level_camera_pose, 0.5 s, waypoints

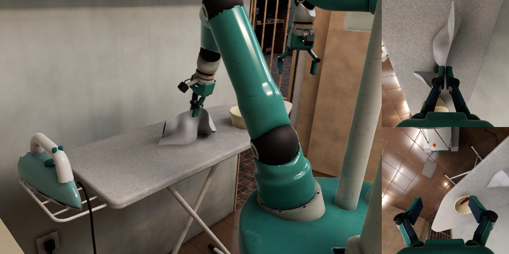R 349 247 1085, 0 100 0, -100 0 2, 96. L 20 393 1109, -21 95 21, -66 -30 69, 2. Camera 1386, 1 38 93, 100 -2 0
R587562521500600500400500502096 L505598527479595521434470569002

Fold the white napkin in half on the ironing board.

L511604522469589533439455565005
